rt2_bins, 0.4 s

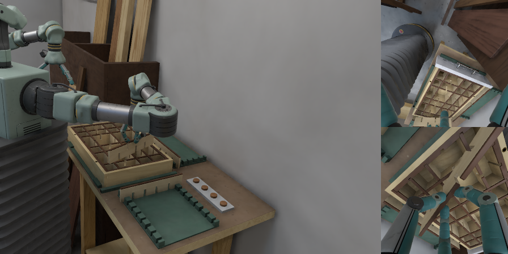R 336 -343 149, 0 4 -100, 12 99 4, 21, tips 0 -5 145, 22 13 146, -22 13 146. L 445 209 265, 0 0 -100, 89 45 0, 142, tips 0 109 127, 95 -55 129, -95 -55 129. Base. Camera -691 -1046 715, 85 38 -37, 44 -89 11

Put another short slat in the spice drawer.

0 139 147 125 130 128 79 243 128 128 128 128 128 128 128 128 128 128 128 128 128 128 128 0 128 128 128 128 128 128 128 128 128 128 128 128
